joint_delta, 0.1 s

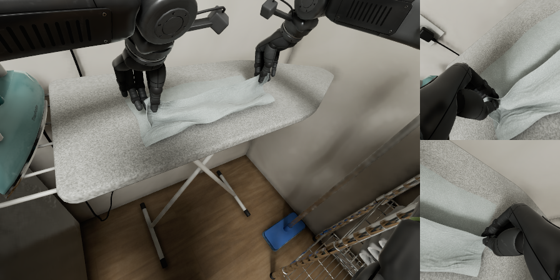R joints -8 128 18 79 118 -61 16, 567 -486 930, -18 4 -98, 96 -21 -18, 0, tips 16 45 123, 22 52 126, 3 46 125, -13 47 122, -28 49 110. L joints 132 -8 -92 72 84 -88 81, 547 -149 930, -7 -1 -100, -100 -3 7, 0, tips 15 -37 125, 21 -49 125, 4 -48 126, -12 -47 122, -28 -88 110. Torso joints 111. Camera 215 -51 1176, 54 -45 -71, -51 -85 15

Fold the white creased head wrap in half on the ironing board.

R389513570405541526389500t505536477i496474487m503491494l500501500 L467482488414493510456500t505460478i497524488m502512493r500499500l500499500
